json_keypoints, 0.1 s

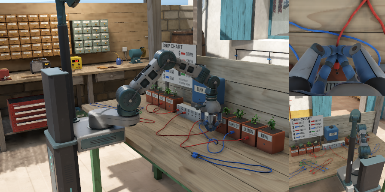R 599 -246 891, 1 0 -100, 69 72 1, 5, tips 0 -11 159, 11 0 159, 0 13 159, -12 0 159. Base. Camera -435 -1427 1466, 45 86 -24, 88 -48 -3
{"arm": {"points": [598.0, -245.4, 1010.9, 590.9, -254.4, 890.8, 608.0, -236.7, 891.0], "thumb": [0.0, -10.7, 158.6], "index": [11.3, 0.0, 158.7], "middle": [0.0, 12.9, 158.9], "ring": [-12.4, 0.0, 158.6]}, "base": [0.0, 0.0, 0.000]}

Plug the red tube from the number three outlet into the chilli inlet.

{"arm": {"points": [604.3, -244.9, 1010.8, 596.5, -252.0, 890.9, 610.3, -237.5, 890.8], "thumb": [0.0, -4.1, 155.5], "index": [2.7, 0.0, 154.5], "middle": [0.0, 3.0, 154.0], "ring": [-2.8, 0.0, 153.7]}, "base": [0.1, 0.0, 0.000]}
